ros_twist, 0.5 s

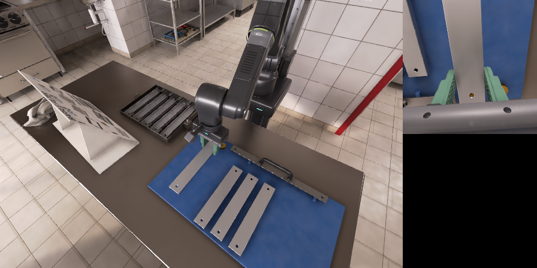R 606 26 970, 0 0 -100, -4 -100 0, 39. Base. Camera 923 223 1510, -51 -37 -78, -57 82 -2

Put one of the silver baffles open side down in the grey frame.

twist: {linear: {x: -0.096, y: -0.225, z: -0.005}, angular: {x: 0.00, y: 0.00, z: 0.02}}
gripper: {position: 0.000}
cmd_vel: {linear: {x: 0.000, y: 0.000}, angular: {z: 0.000}}
